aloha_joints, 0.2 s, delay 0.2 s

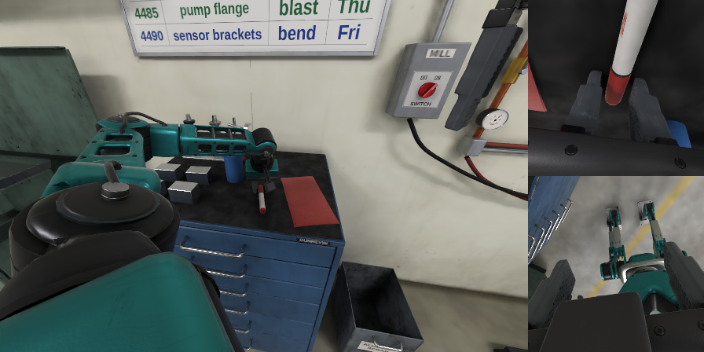R joints 143 0 -101 72 -37 98 -109, 340 66 359, 0 0 -100, 0 -100 0, 94. L joints 67 87 -77 103 -114 76 -101, 403 537 19, 18 32 -93, -86 51 1, 30. Torso joints 198. Camera 92 74 402, 49 70 -51, 82 -57 0
[1.174, 1.527, -1.349, 1.792, -1.997, 1.329, -1.759, 0.32, 2.496, -0.005, -1.755, 1.263, -0.638, 1.702, -1.899, 1.00, 0.198]

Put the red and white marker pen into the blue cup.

[1.197, 1.457, -1.307, 1.542, -1.695, 1.425, -2.010, 0.32, 2.497, -0.005, -1.755, 1.264, -0.638, 1.702, -1.898, 1.00, 0.198]
